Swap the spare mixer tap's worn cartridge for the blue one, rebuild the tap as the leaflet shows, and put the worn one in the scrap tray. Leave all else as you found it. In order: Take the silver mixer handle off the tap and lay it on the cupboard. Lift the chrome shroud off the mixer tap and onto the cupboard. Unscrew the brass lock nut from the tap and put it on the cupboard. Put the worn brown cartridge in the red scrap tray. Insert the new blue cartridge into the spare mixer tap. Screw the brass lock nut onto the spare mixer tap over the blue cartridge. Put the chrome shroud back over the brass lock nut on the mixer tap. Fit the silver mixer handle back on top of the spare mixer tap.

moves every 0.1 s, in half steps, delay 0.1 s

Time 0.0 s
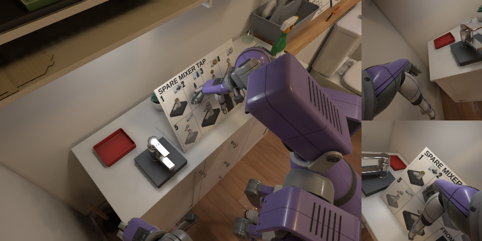C555 R525662384500600500411500545096t515488623i521606624m504606625r487607622e579650431 L474669275500600500589500455096t515512623i521394624m504394625r487393622e528661211

hold
E491498
E468493
E434486
E399478
E372472
E358469
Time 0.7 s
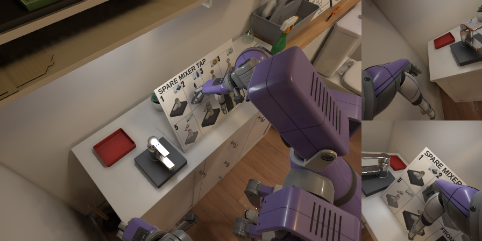C555 R525662384500600500411500545096t515488623i521606624m504606625r487607622e579650431 L474669275500600500589500455096t515512623i521394624m504394625r487393622e528661211

E357469
E373473
E403479
E440487
hold
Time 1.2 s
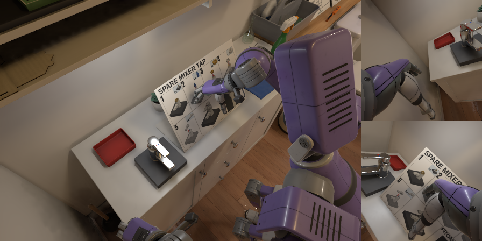C555 R525662384500600500411500545096t515488623i521606624m504606625r487607622e579650431 L474669275500600500589500455096t515512623i521394624m504394625r487393622e528661211

hold
hold
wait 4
Lr500502500
Li501500500m501500500r500520501
Li502500500r501552487
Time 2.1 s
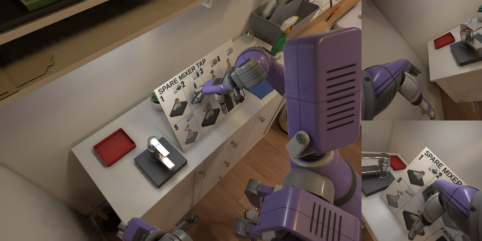C555 R525662384500600500411500545096t515488623i521606624m504606625r487607622e579650431 L474669275500600500589500455096t515512623i521394624m504394625r487395622e528661211

Lm502500500r502562457
Li502500500r502542447
Lr502515460
Lr501502486
Lr500500495
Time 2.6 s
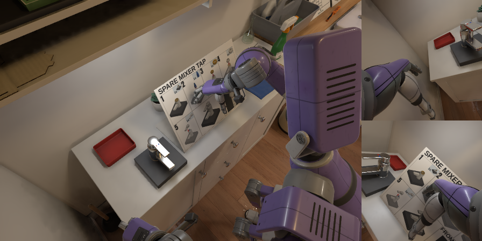C555 R525662384500600500411500545096t515488623i521606624m504606625r487607622e579650431 L474669275500600500589500455096t515512623i524395624m506394625r490460569e528661211

hold
Rr500499500
Ri501500500m501500500r500480501
Ri502500500m502500500r501448487
Rr502437457
Rr502458447
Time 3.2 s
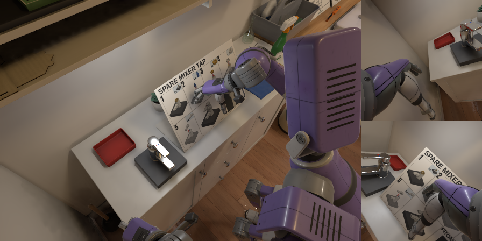C555 R525662384500600500411500545096t515488623i522605624m505606625r488568617e579650431 L474669275500600500589500455096t515512623i524395624m506394625r490460567e528661211

Ri501500500r502486460
Rr501498486
Rr500500495
Rr500500497
hold
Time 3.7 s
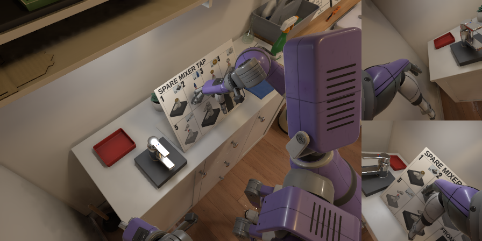C555 R525662384500600500411500545096t515488623i524605624m506606625r490540568e579650431 L474669275500600500589500455096t515512623i524395624m506394625r490460567e528661211

L499502504501502498500
L498502508503506497500e494508505
L498502514505508497500e488516511
L496504520506512495500e482520517
L494504525506514495500e483516516
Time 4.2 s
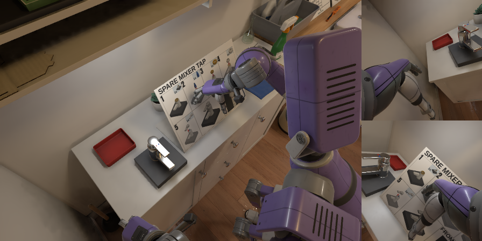C555 R525662384500600500411500545096t515488623i524605624m506606625r490540566e579650431 L473669277502600502587500451096t515512623i524395624m506394625r490460567e526663212

L494502534508518496500e476518522
L496500541508522496500e473518525
L497496549508526496500e467514532
L497492556507528498500e463508537
L498488560506530500500e460504540
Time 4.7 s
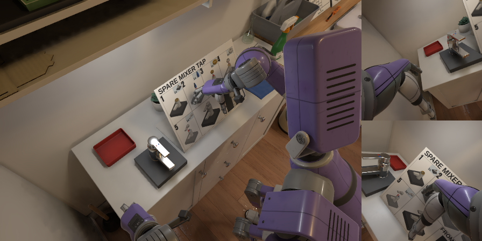C555 R525662384500600500411500545096t515488623i524605624m506606625r490540566e579650431 L472669288507600507576500435096t515512623i524395624m506394625r490460567e518666220

L499484563504532501500e460496542
L503480564501532503500e459488544
L505474564501532504500e459476546
L506474561498530506500e464474541
L506472556498528506500e467468540
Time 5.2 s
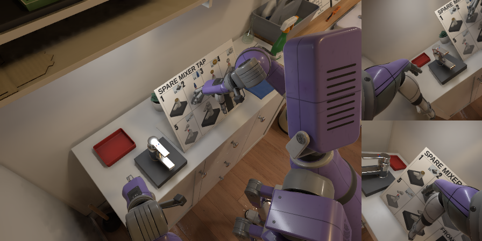C555 R525662384500600500411500545096t515488623i524605624m506606625r490540566e579650431 L472664304507600506555502417096t515512623i524395624m506394625r490460567e507663231

L508472549498526508500e472468535
L508476542496522507500e478468529
L506478535496518507500e481470528
L504480526496514507500e488474519
L505486518496512505500e491480514
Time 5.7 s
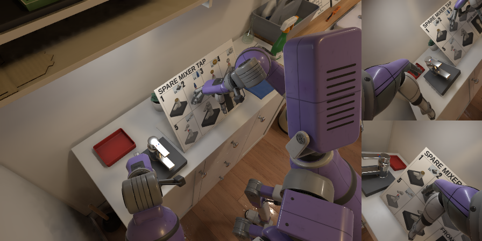C555 R525662384500600500411500545096t515488623i524605624m506606625r490540566e579650431 L474658315502600501537500407096t515512623i524395624m506394625r490460567e501655239

L503490511e496486507
L502498507
hold
L500500500
hold
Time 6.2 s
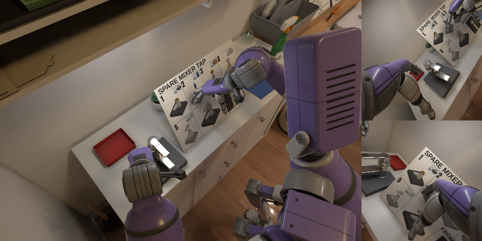C555 R525662384500600500411500545096t515488623i524605624m506606625r490540566e579650431 L474656317500600500533500406096t515512623i524395624m506394625r490460567e501653240

Rt500501500i500497501m500499500 L500500500500502500500t500499500i500503501m500501500
R508496509t500506501i500490501m500493500e517490507 L500500515500508500500t500494501i500510501m500507500
R520488523500498500500t500511501i500486501m500488500e543478517 L500500534500518500500t500489501i500514501m500512500
R534480540t500515501i500488500m500488500e571466526 L502500553500528500500t500485501i500512500m500512500
R543472551500496500500t500513500i500490500m500488500e592462528 L505500564500536500500t500487500i500511500m500512500
R554466563t500512500i500489500m500488500e617460528 L503502572500540500500t500488500i500504500m500512500
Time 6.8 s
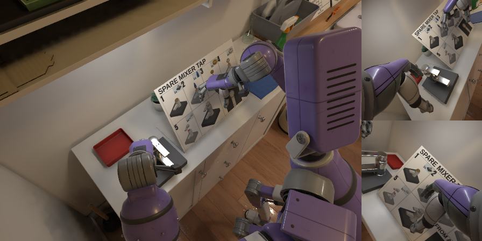C555 R531659391500600500410500544072t515503624i524589626m506592625r490540566e592644436 L474656326501600500515500401072t515497624i524411626m506408625r490460567e497653249

R562464571500496500500t500513500i500489500m500488500e628468519 L501504571500540500500t500494500i500504500m500505500e488498545
R566468577500496500500t500513500i500489500m500488500e627488510 L501506570502538501500t500496500i500503500m500505500e484496572
R569474580498496499500t500510500i500495500m501489500e621508502 L503508566499536502500t500495500i500502500m500501500r500500499
R569478582498496499500t500502500i500495500m501495500 L502512561499530502500t500501500
R569486582500494500500t500502500m500496500 L503516551500524500500t500497500i500501500m500502500
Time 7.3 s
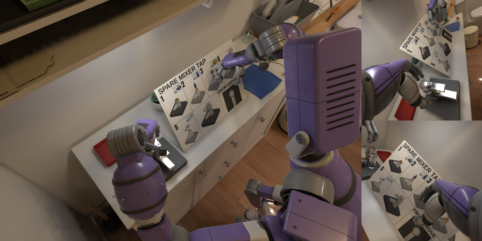C555 R548651411500600500409500541042t515519624i524576626m507575625r490540566e623641438 L474658344500600500483500402058t515489624i524416626m506416625r490460566e493653267

R572490579500494500500t500502500i500497500 L502514540500518500500t500501500m500501500
R575496582500496500500t500499500i500499500m500499500 L501514532500514500500
R575500582501496498500t500501500 L500508519502508501500
R574500579503494499500t500501500
R573504583
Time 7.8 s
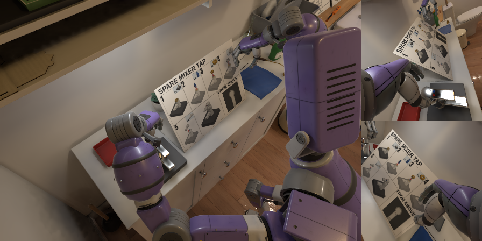C555 R568650434500600500407500536039t515520624i524573626m507574625r490540566e649645431 L475661351500600500472501404058t515489624i524416626m506417625r490460566e492653274

R568510586500496500500 L500500500
R558520591500494500500
R546526594500492500500
R533532590501492498500
R522534584501490498500
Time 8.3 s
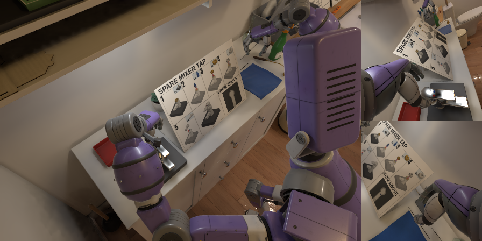C555 R580656457500600499405500530038t515520624i524573626m507574625r490540566e660646424 L475661351500600501472501404058t515489624i524416626m506417625r490460566e492653274

R511534573502490501500
R503534566502490501500
R495532555502492501500
R493528544502494501500
R495524536503494499500
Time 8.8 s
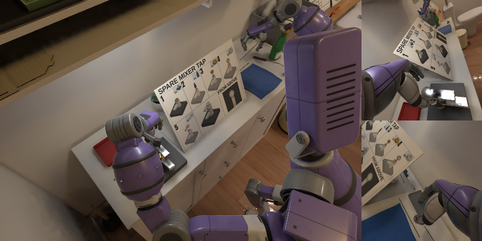C555 R580663471499600500403500523038t515520624i524573626m507574625r490540566e657646427 L475661351500600501472501404058t515489624i524416626m506417625r490460566e492653274

R497518529
R497510518500498500500
R498504506
R500500500
hold
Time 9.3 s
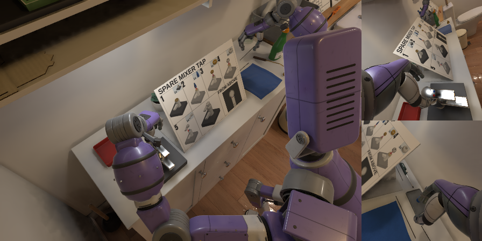C555 R579666475500600500402500521038t515520624i524573626m507574625r490540566e655646428 L475661351500600501472501404058t515489624i524416626m506417625r490460566e492653274

hold
E510502
E535508
E569515
E604523
E631528
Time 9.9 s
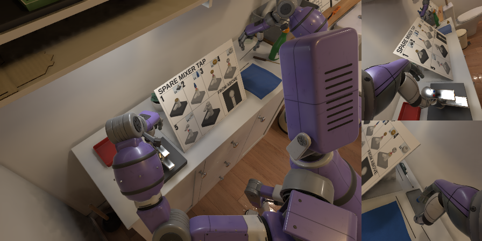C555 R580666475500600500402500521038t515520624i524573626m507574625r490540566e655646428 L475661351500600501472501404058t515489624i524416626m506417625r490460566e492653274

E644531
E643531
E625527
E595521
E557512
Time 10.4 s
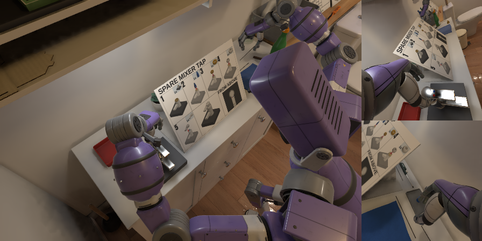C555 R580666475500600500402500521038t515520624i524573626m507574625r490540566e655646428 L475661351500600501472501404058t515489624i524416626m506417625r490460566e492653274

hold
hold
hold
hold
hold
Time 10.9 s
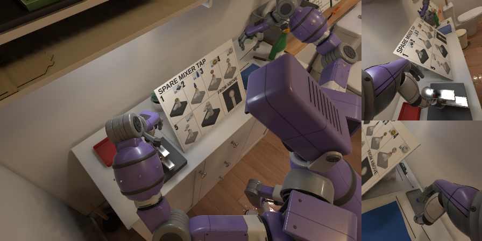C555 R580666475500600500402500521038t515520624i524573626m507574625r490540566e655646428 L475661351500600501472501404058t515489624i524416626m506417625r490460566e492653274

hold
L495512497
L490524494
L490532493
L495530495
L498526499
L500520500
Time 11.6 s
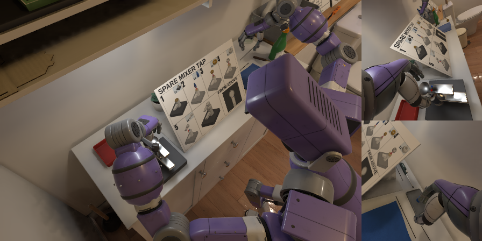C555 R580666475500600500402500521038t515520624i524573626m507574625r490540566e655646428 L473667350500600501472501404058t515489624i524416626m506417625r490460566e493657272

L500510500
hold
hold
Lt500497500i500502500m500503500
Lt500492500i500508500m500508500
Lt500488500i500512500m500512500
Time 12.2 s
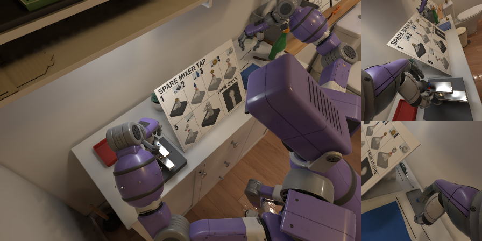C555 R580666475500600500402500521038t515520624i524573626m507574625r490540566e655646428 L473669350500600501472501404052t515487624i524419626m506420625r490460566e493658272

Lt500489500i500512500m500512500
Lt500490500i500512500m500511500
Lt500492500i500506500m500502500
L500500500498500501500t500495499i499504499m500504499
L499502498t502479493i498511496m500511495r500500498
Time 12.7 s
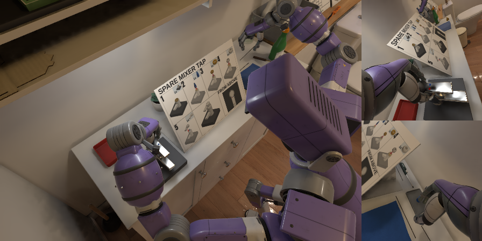C555 R580666475500600500402500521038t515520624i524573626m507574625r490540566e655646428 L473668350500600500472500404033t515477625i524430626m506429626r490460566e493658272

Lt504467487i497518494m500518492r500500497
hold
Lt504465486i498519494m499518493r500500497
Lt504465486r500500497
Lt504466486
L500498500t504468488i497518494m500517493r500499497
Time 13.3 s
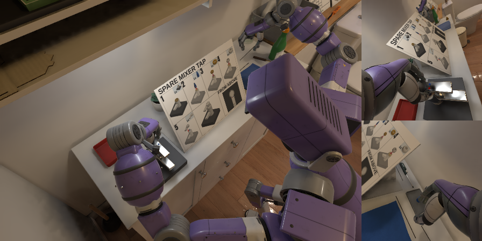C555 R580666475500600500402500521038t515520624i524573626m507574625r490540566e655646428 L473669350500600500472500404030t515475624i525431625m505430625r490460561e493658272

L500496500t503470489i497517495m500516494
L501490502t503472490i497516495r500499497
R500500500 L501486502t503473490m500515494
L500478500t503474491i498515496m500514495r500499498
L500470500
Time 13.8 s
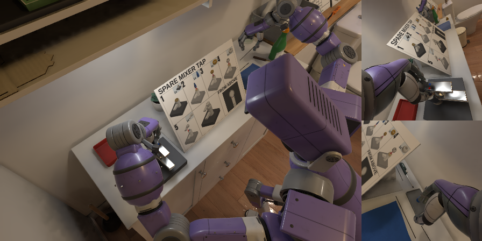C555 R579666475500600500402500521038t515520624i524573626m507574625r490540566e655646428 L473667350500600500472500404030t515476624i524431625m505430625r490458557e492657273

L498460499t502472491m500514495r500499499
L486454485
L472456468
L451474445i498511496m500515494
L438496428t501474491i498509497
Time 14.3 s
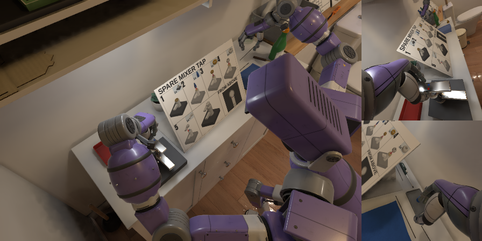C555 R580666475500600500402500521038t515520624i524573626m507574625r490540566e655646428 L469657345500600500472500404028t516475624i524435625m505430625r490457556e492650273

L432510419
L431514418e503490466
L432520419e503488472
L432528419t501473490m501516494e504494478
L438548428e501502483
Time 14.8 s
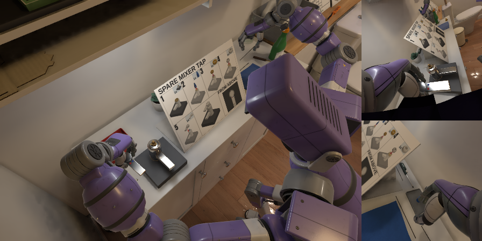C555 R580666475500600500402500521038t515520624i524573626m507574625r490540566e655646428 L450661323500600500472500404028t516475624i524435624m505430625r490457556e493649265

L448564442
L461582457
L475590472
L487590485
L495584495
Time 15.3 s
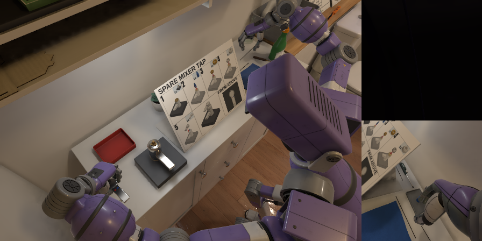C555 R580666475500600500402500521038t515520624i524573626m507574625r490540566e655646428 L442680312500600500472500404028t516475624i524435624m506429625r490457556e494656262

L498574501
L498566501
L500552500
L500544500
L501534502
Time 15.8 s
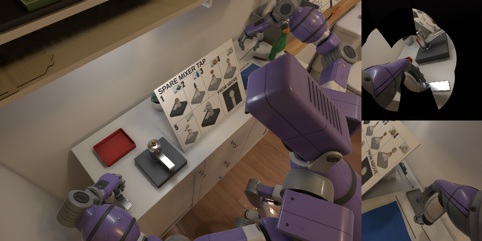C555 R580666475500600500402500521038t515520624i524573626m507574625r490540566e655646428 L441697312500600500472500404028t516475624i524435624m506429625r490457556e495665260

L501526502
Lt500472490m499517493
L502506499
hold
hold
